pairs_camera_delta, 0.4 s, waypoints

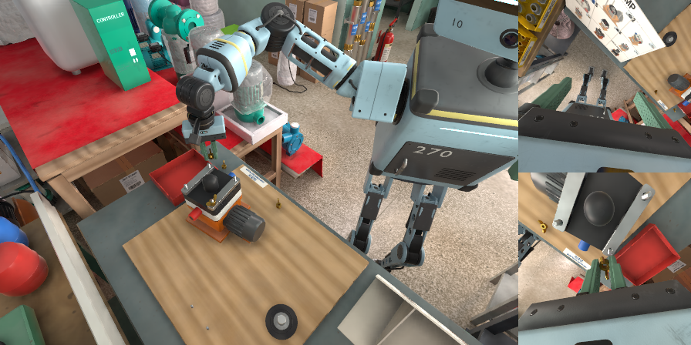R -145 -52 810, 5 67 74, -99 15 -8, 17. L 424 8 368, 3 67 74, -96 -19 21, 110. Base. Camera 772, -3 -67 -74

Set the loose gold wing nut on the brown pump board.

R: position x=+44 y=-5 z=+71 rotation rx=+0.1 ry=+2.0 rz=+2.0 grip=-17 | L: position x=+0 y=-1 z=+0 | base forward=+0 left=+0 turn_left=+0.0
